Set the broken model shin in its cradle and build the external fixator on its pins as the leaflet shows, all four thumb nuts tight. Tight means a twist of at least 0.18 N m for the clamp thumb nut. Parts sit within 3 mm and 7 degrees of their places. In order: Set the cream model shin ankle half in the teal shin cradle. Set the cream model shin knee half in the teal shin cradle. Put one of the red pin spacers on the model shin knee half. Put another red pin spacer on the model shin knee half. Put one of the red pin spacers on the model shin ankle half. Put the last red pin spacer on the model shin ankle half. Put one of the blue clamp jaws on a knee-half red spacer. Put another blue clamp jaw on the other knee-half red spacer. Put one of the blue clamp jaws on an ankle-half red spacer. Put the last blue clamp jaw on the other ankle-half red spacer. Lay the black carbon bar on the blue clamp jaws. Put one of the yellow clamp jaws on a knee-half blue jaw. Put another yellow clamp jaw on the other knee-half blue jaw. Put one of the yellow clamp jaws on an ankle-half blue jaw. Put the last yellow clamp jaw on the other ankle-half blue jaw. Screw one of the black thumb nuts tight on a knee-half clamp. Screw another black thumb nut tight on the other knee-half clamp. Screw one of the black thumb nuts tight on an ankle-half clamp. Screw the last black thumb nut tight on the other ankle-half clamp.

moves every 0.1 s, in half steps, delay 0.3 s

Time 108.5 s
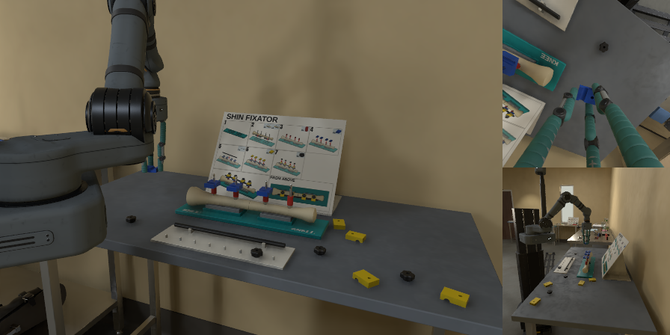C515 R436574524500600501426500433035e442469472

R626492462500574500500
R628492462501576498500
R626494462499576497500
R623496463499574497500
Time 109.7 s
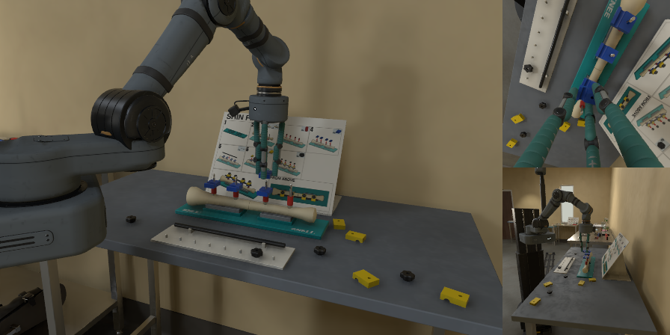C515 R518570498499600500434499575035e484475457

R508512501
R502508501
hold
hold
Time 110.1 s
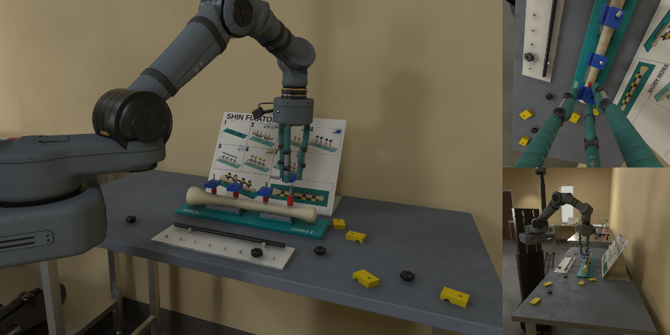C515 R527571496500600500439500579035e488478457

hold
hold
R500504500502500501500
R498508499
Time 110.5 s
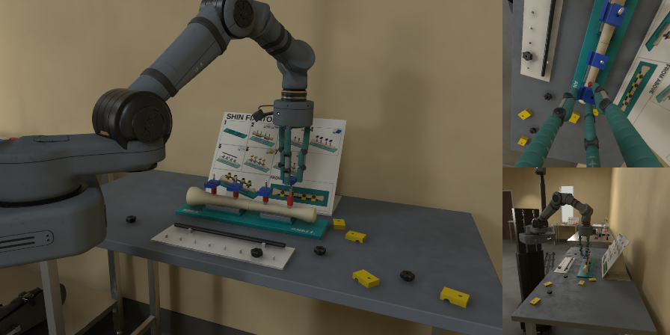C515 R527572496500600500439500579035e488478457

R500506500
R500504500
R500506500
R500506500
R500506500
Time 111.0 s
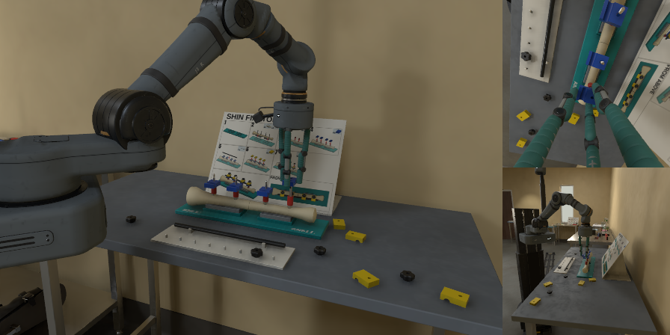C515 R527573496500600500439499579035e489478456

R500508500
R500508500
R500508500
R500510500
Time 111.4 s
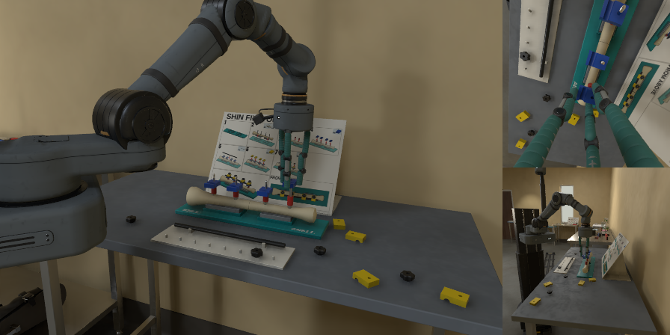C515 R527575496500600500439499579035e489479457

R500510500
R499510502
R497510501
R497510501
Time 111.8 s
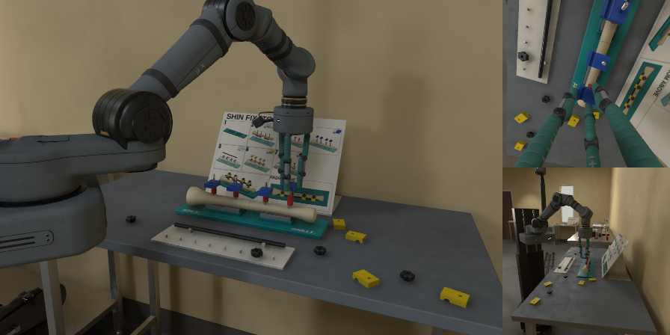C515 R527577495500600500439500579035e489480457

R500510500
R500510500
R500510500
R500510500
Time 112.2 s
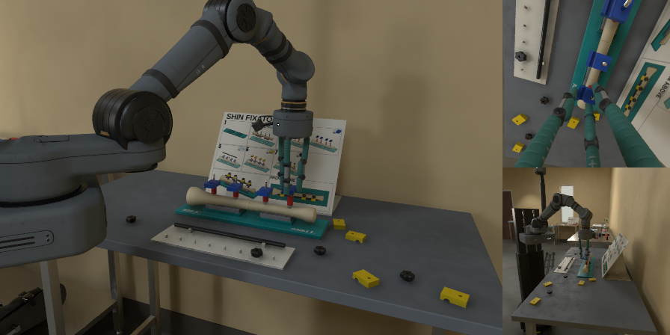C515 R527579496500600500439500579035e490480457

R500510500
R500510500
R500508500
hold
